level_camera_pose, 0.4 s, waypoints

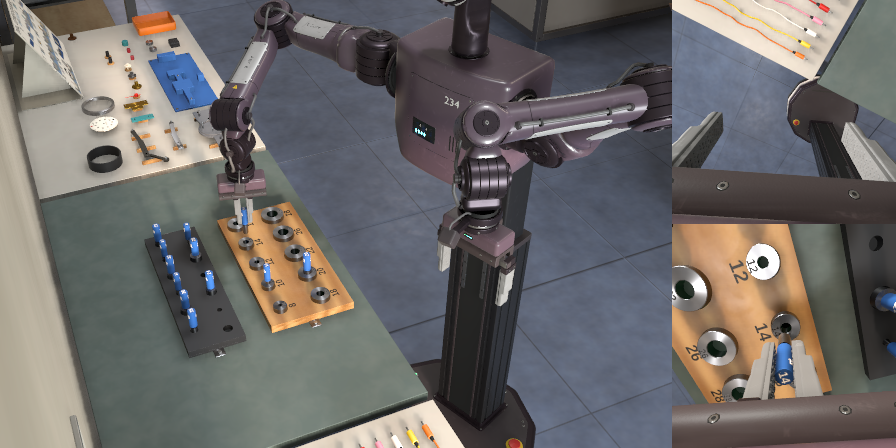R -236 1257 1625, 0 100 0, -98 0 -18, 14. L 215 950 1053, 0 100 0, -70 0 71, 110. Base. Camera 1350, -1 62 79, 100 1 0
R441814656500600500402500482014 L554737513500600500430500571110 B500500500

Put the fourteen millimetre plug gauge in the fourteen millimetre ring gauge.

R441815656500600500402500482000
